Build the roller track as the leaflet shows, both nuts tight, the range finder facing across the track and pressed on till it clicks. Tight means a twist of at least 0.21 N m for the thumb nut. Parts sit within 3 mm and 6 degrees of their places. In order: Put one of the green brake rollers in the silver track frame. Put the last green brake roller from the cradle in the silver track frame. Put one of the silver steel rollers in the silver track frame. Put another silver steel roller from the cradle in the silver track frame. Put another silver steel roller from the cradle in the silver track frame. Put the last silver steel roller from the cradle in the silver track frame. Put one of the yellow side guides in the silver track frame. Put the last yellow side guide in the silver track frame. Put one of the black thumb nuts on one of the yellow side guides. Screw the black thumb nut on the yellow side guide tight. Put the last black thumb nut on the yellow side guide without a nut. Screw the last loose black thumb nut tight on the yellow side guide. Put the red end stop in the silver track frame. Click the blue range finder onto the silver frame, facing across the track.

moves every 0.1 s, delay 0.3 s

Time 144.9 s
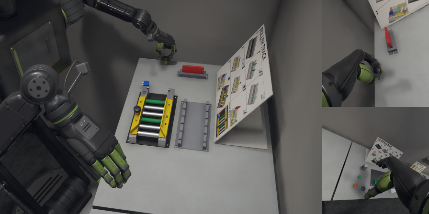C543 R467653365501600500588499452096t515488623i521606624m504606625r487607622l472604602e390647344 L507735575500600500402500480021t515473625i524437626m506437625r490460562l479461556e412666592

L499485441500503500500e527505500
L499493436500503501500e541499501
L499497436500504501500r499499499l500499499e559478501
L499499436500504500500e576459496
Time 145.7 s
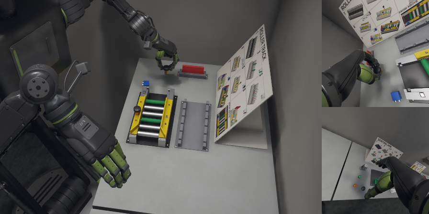C543 R467653365501600500588499452096t515488623i521606624m504606625r487607622l472604602e390647344 L507720534500600501401500488021t515473624i524437626m506437625r490458558l478459552e440655593

L497499434499503501500
L498499439500503500500
L498501447500503500500
Re500500501 L498503461e518523469
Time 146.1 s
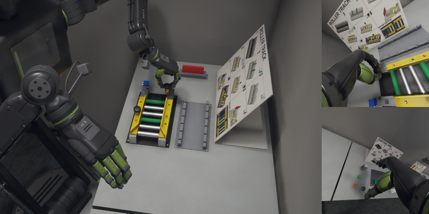C543 R468654364500600500588499452096t515488623i521606624m504606625r487607622l472604602e390647344 L507721506500600501400500493021t515473624i524437626m506437625r490458557l478458552e476642575

L498505477499502500500
L499506492
L500503498
L499501500
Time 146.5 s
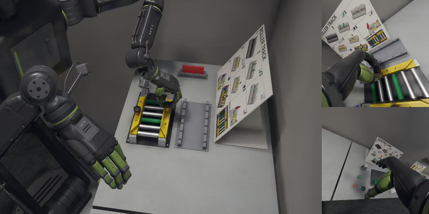C543 R467653364501600500588500452096t515488623i521606624m504606625r487607622l472604602e390647344 L507721482500600501400500497021t515473624i524437626m506437625r490458557l478458552e493644552

hold
hold
hold
hold
